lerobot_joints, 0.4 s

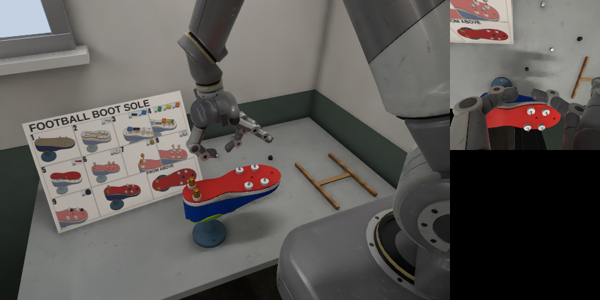R joints -36 28 -20 114 -8 48 88, 521 121 185, 0 -12 -99, 5 -99 12, 23, tips 0 -25 158, 30 124 157, 0 22 160, -30 124 157. Torso joints 806. Base. Camera -78 331 656, 76 -28 -59, -36 -93 -2
{"j1.pos": -35.7, "j2.pos": 28.0, "j3.pos": -20.5, "j4.pos": 114.5, "j5.pos": -7.9, "j6.pos": 47.9, "j7.pos": 88.3, "grip.pos": 15, "thumb_x.pos": 0.0, "thumb_y.pos": -24.5, "thumb_z.pos": 158.1, "index_x.pos": 30.3, "index_y.pos": 124.0, "index_z.pos": 157.3, "middle_x.pos": 0.0, "middle_y.pos": 21.7, "middle_z.pos": 160.3, "ring_x.pos": -30.3, "ring_y.pos": 124.0, "ring_z.pos": 157.3, "t1.pos": 805.9, "forward.pos": 0.0, "left.pos": 0.0, "turn_left.pos": 0.0}

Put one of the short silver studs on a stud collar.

{"j1.pos": -16.0, "j2.pos": 35.9, "j3.pos": -9.5, "j4.pos": 111.4, "j5.pos": -5.0, "j6.pos": 37.1, "j7.pos": 55.9, "grip.pos": 15, "thumb_x.pos": 0.0, "thumb_y.pos": -24.2, "thumb_z.pos": 157.9, "index_x.pos": 30.3, "index_y.pos": 123.9, "index_z.pos": 157.3, "middle_x.pos": 0.0, "middle_y.pos": 22.2, "middle_z.pos": 160.3, "ring_x.pos": -30.3, "ring_y.pos": 123.9, "ring_z.pos": 157.3, "t1.pos": 805.9, "forward.pos": 0.0, "left.pos": 0.0, "turn_left.pos": 0.0}
